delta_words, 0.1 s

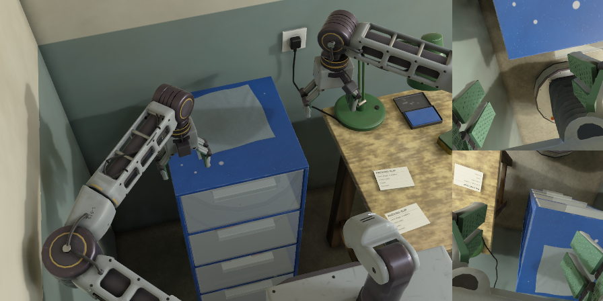R 204 1002 949, 0 100 0, -99 0 -14, 100. L -165 1118 868, 0 100 0, 95 0 32, 99. Camera 1466, -4 77 63, 100 5 0

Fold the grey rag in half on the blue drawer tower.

R left 17 down 25 away 17 cw 11 close 12 L right 3 down 10 away 18 ccw 13 close 11
